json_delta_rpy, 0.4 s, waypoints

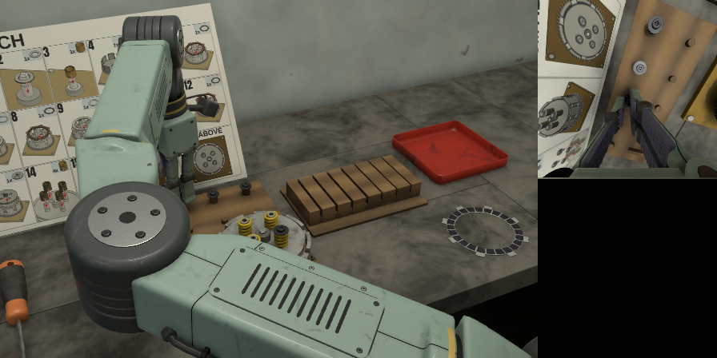R 835 68 40, 1 -1 -100, -99 -16 0, 8. Base. Camera 167 286 538, 71 -41 -57, -51 -86 -3

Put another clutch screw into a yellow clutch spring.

{"arm": {"position": {"x": -0.2, "y": -0.9, "z": 7.0}, "rotation": {"roll": 0.0, "pitch": 0.1, "yaw": 0.0}, "grip": 0.05}, "base": {"forward": -0.1, "left": 0.0, "turn_left": 0.0}}
